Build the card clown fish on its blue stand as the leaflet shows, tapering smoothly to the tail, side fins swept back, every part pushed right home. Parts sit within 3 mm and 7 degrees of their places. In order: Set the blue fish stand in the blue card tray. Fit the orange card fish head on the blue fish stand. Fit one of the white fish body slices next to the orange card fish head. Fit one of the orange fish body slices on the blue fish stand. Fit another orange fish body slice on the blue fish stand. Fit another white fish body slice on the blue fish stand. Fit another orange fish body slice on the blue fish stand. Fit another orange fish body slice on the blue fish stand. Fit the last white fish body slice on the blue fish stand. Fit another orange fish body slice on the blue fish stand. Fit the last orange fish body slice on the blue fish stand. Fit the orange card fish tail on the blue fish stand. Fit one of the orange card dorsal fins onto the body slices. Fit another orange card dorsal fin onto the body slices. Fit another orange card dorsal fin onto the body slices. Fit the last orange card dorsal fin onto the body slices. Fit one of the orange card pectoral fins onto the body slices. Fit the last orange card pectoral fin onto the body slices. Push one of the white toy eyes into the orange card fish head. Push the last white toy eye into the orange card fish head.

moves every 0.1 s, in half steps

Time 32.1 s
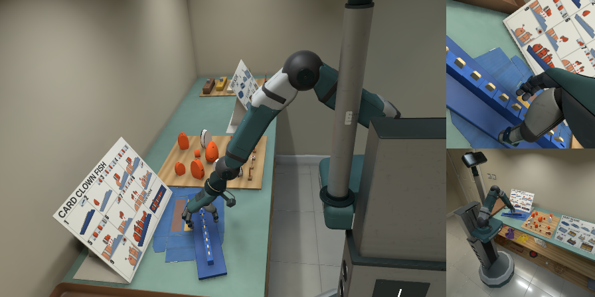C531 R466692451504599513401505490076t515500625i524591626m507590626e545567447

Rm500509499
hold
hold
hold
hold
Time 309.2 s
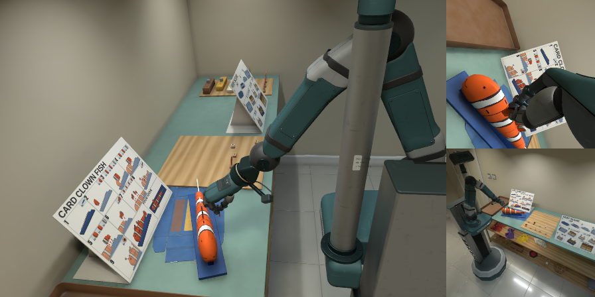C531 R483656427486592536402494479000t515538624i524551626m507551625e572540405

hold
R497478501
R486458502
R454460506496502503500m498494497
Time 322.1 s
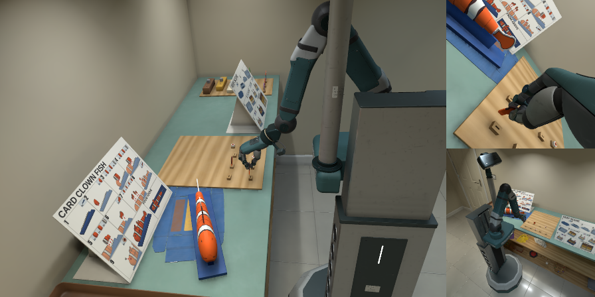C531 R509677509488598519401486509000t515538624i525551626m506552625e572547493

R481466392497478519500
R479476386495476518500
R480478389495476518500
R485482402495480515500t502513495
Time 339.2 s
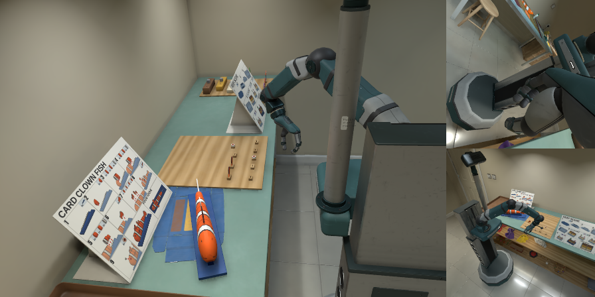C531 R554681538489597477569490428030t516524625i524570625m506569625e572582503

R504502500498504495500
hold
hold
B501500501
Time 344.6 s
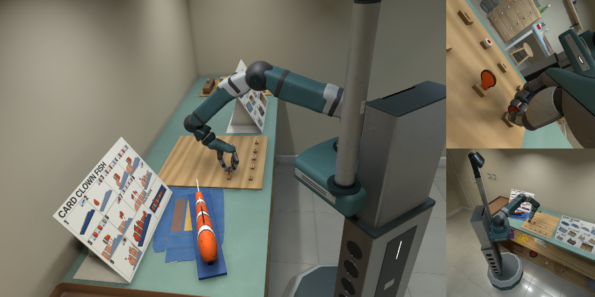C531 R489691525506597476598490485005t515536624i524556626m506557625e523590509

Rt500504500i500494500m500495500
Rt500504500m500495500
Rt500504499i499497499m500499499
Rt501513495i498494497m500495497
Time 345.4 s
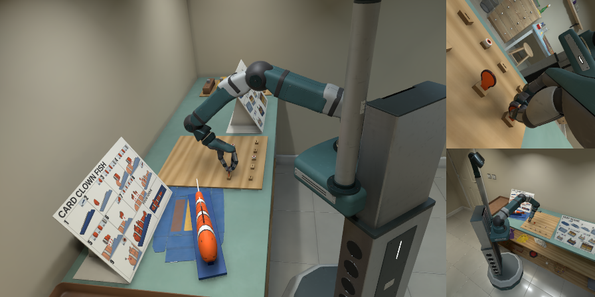C531 R489691525506597476598490485000t515540624i523553625m505553625e523590509

R500494500
R500486500
R498474499
R497462492501498503500
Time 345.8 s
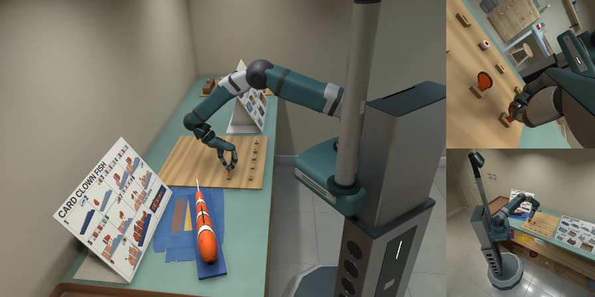C531 R489688525506597476598490485000t515540624i523553626m505552625e524588509

R500450460504490511500
R505444424506482519500
R508456396508476524500
R510476384508472529500
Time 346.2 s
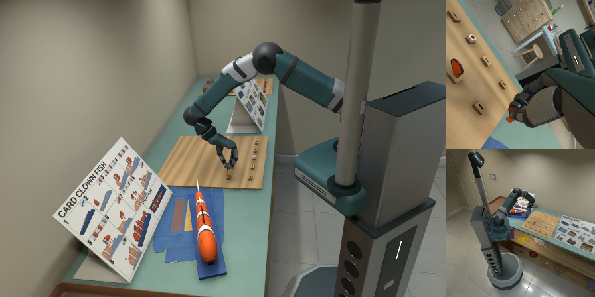C531 R489678510496598480600503497000t515540624i523553626m505552625e530570497

R507488385507470530500
R506488386504468531500
R508490387502466532500
R508492387500466531500
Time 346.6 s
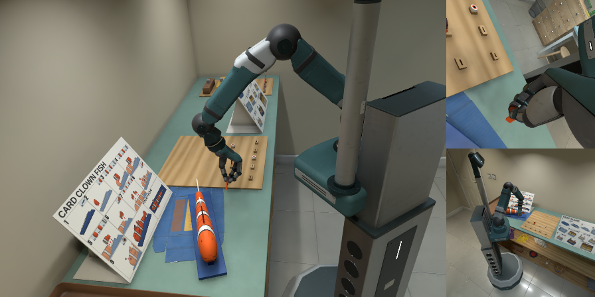C531 R490675484477596481594527521000t515540624i523553626m505552625e540556480

R508492387498468530500
R509492390497468532500
R509494390494466533500t502521491m500490494
R506494391493466532500
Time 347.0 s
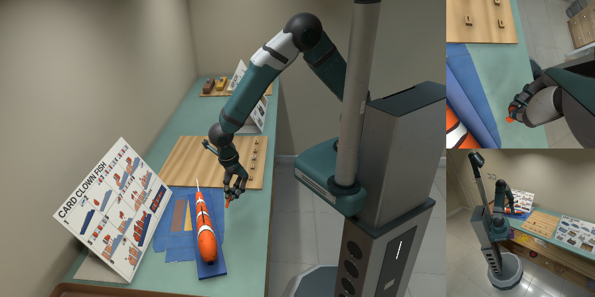C531 R491673458461588472577548542000t515540624i523553626m505552625e550548468

R502494394492470529500
R501494397490472529500
R503494410492476525500
R504494426493480519500
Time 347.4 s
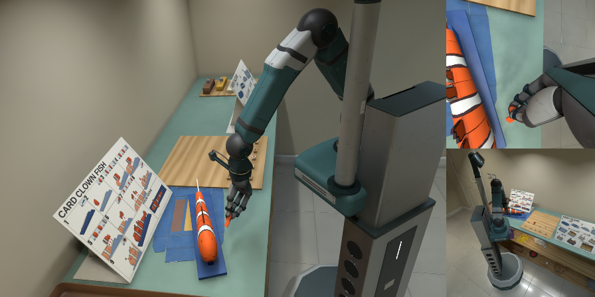C531 R491672435451576458555565552000t515540624i523553626m506552625e556546461

R501496458495490511500
R501498485
hold
hold
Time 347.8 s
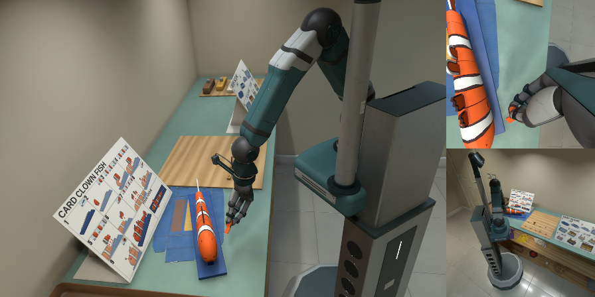C531 R491671430449573454550568553000t515540624i523553626m506552625e558545459

B500500499
B498500493
B494500482
B490500470
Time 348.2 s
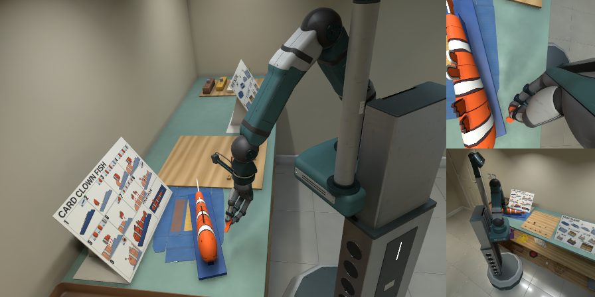C531 R491671432448573456552568552000t515540624i523553626m506552625e558546459

R500500500 B486500460
R499500502 B483501451
B480501443
B477501437
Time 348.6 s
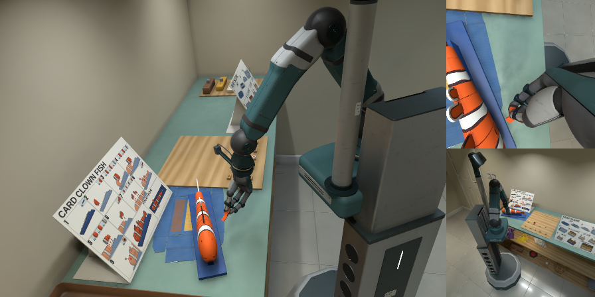C531 R490671444441573465559568543000t515540624i523553626m506552625e561546460

R502500501 B476501433
B476501432
B476501431
B477501433
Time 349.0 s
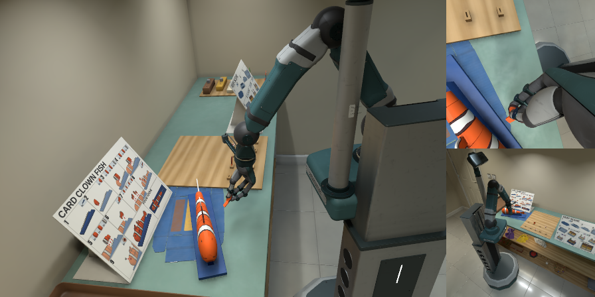C531 R492671460435573478567568529000t515540624i523553626m506552625e565546459

B479501437
B482501444
B485500454
R500500500 B488500464
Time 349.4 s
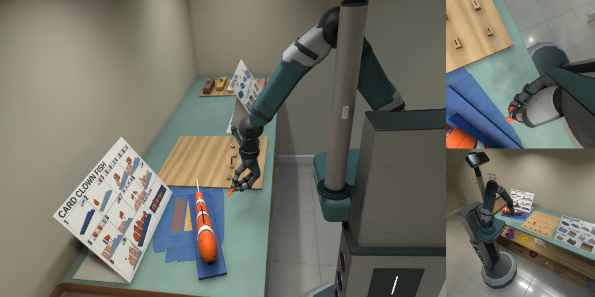C531 R497671471432573490571568517000t515540624i523553626m506552625e568546458

B492500474
B496500486
R500500500 B495500494
B486500497
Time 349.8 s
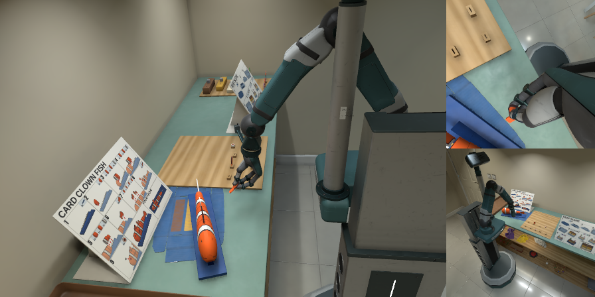C531 R498671473432573493572568513000t515540624i523553626m506552625e569546457

B472500498
B459500502
B449499503
B442499503
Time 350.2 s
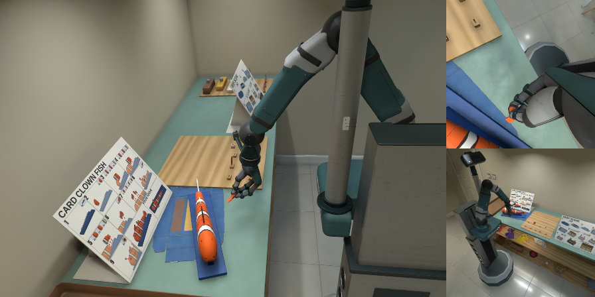C531 R496671458432573494572568512000t515540624i523553626m506552625e566546441

B439499501
Rt501521491 B439499500
B443499500
B450499499
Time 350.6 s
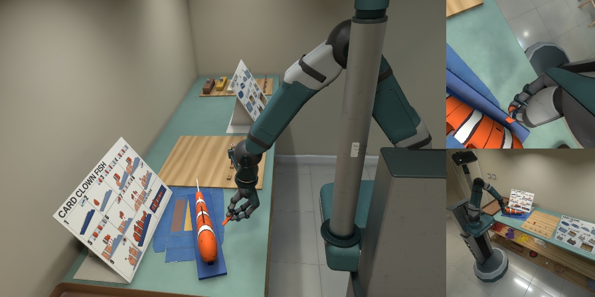C531 R492671432432573494572568512000t515540624i523553626m506552625e562546416

B459499499
B471499498
B485499498
hold
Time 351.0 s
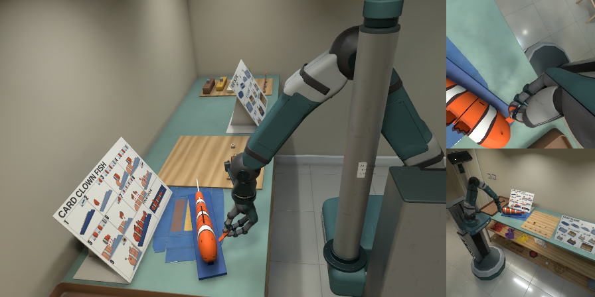C531 R489671419432573494572568513000t515540624i523553626m506552625e560546403

hold
hold
hold
hold
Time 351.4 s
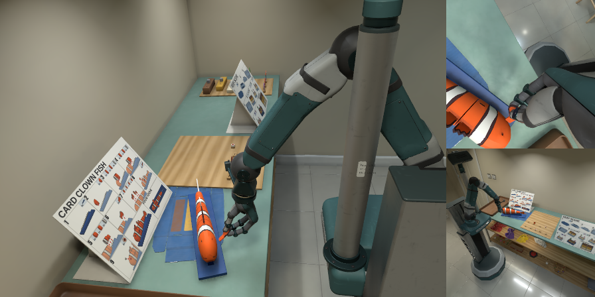C531 R490671420432573494572568512000t515540624i523553626m506552625e560546403

hold
R503498524500502500500 B500500500
R506498550501504498500
R501498568500502496500
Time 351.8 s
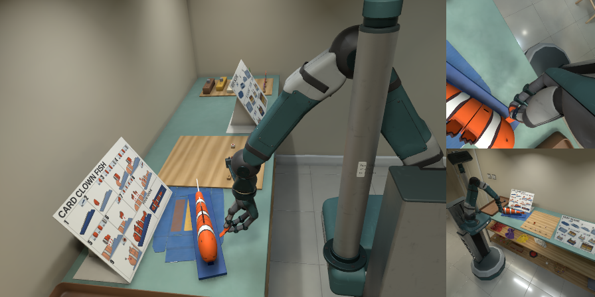C531 R490671425432573495573568511000t515540624i523553626m506552625e561546405

R492500570500498496500
R480512544500496496500
R471520512501496498500
R480516499
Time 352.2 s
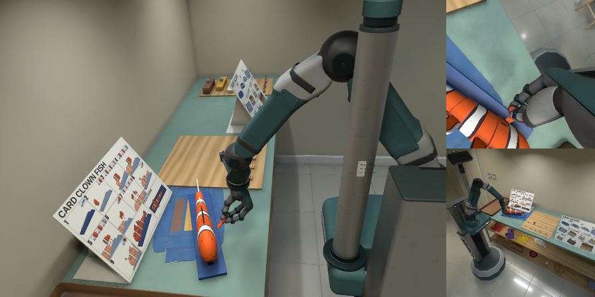C531 R487673434435575494574566513000t515540624i523553626m506552625e556549410

R494506499
hold
hold
hold
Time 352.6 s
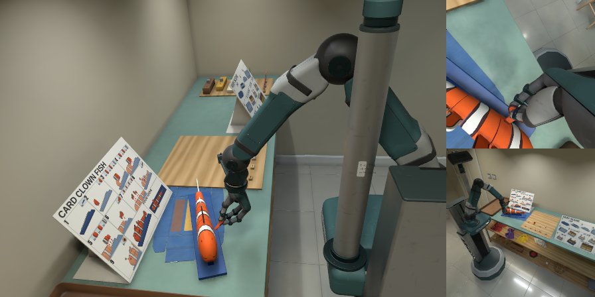C531 R486674434434575494574566513000t515540624i523553626m506552625e555550410

R496502498500500500500
R494506499
R492508498500498500500
R492506498
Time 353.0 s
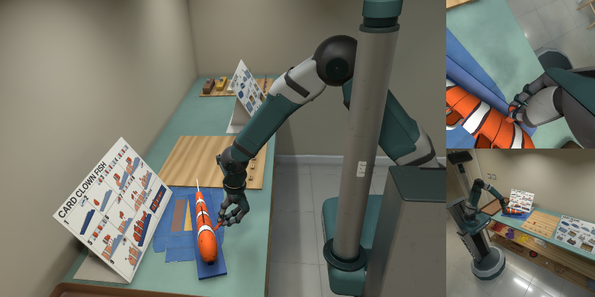C531 R484675434434575493574566514000t515540624i523553626m506552625e554551410

R493506496
R493506496
R492508498
R492508498
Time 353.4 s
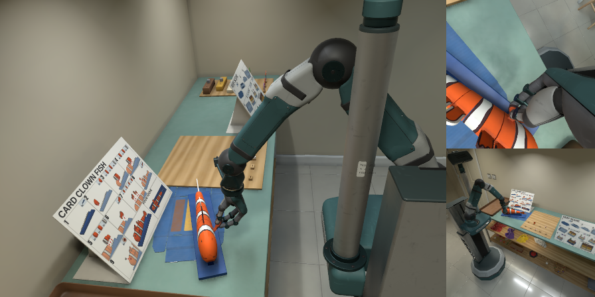C531 R483677433434575493574566514000t515540624i523553626m506552625e552552410

hold
hold
R500500500
hold
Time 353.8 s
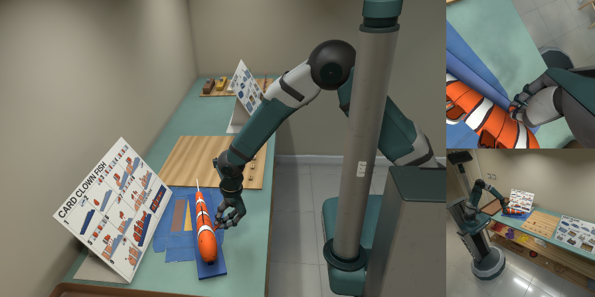C531 R482677433434575493574566514000t515540624i523553626m506552625e551553410

Rt500518493i498490496m500492496
Rt500508497i499496498m500497498
Rt500499500i500501500m500501500
Rt500497500i500503500m500502500
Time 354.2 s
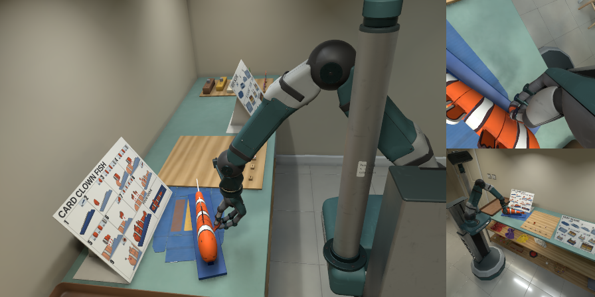C531 R482677433434575493574566514000t515539624i523554626m506554625e551553410

Rt500496500i500504500m500504500
Rt500489500i500510500m500512500
Ri500510500m500510500
Rt500494500
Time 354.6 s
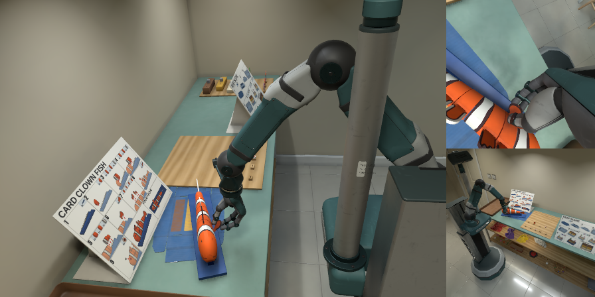C531 R482677433434575493574566514018t515530624i523563626m506563625e551553410

Ri501503500
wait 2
R502498501
hold
R514484503
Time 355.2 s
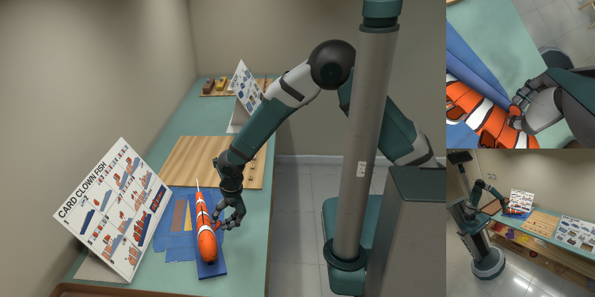C531 R482677433434575493574566514022t515528624i524565626m506565625e551553410

R529468506
R529462501503482504500
R519464494507460508500
R509478487511448510500
